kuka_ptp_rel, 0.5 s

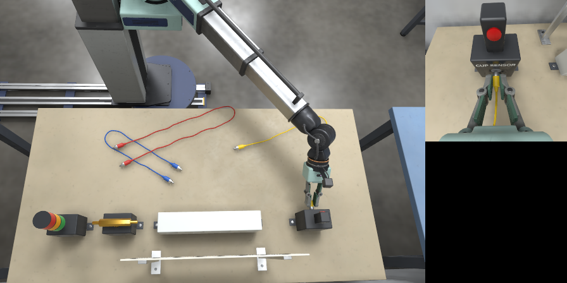R joints 51 87 194 194 -36 -52 52, 585 -827 62, 1 -75 -66, -100 -2 0, 13. Torso joints 623. Camera 189 -984 1073, 7 34 -94, 100 -2 6

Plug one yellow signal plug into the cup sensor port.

PTP_REL {A1 0.03, A2 0.02, A3 -0.3, A4 -0.3, A5 0.22, A6 0.06, A7 0.12}
GRIP(0.3)
